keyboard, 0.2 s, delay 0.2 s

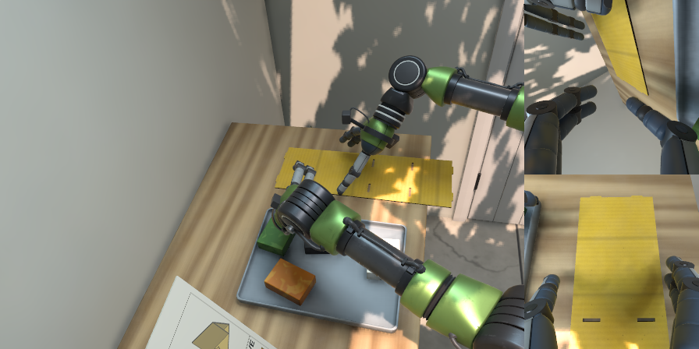R 74 729 720, -55 82 16, 22 -5 97, 126, tips 0 -75 146, 12 74 147, -12 74 147. L -41 694 648, 6 35 93, -55 79 -26, 36, tips 0 27 146, 12 -26 147, -12 -26 147. Base. Camera 774, -12 71 69, 99 16 0

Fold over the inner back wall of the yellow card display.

R> f4 L> a1 f2 w1 x1
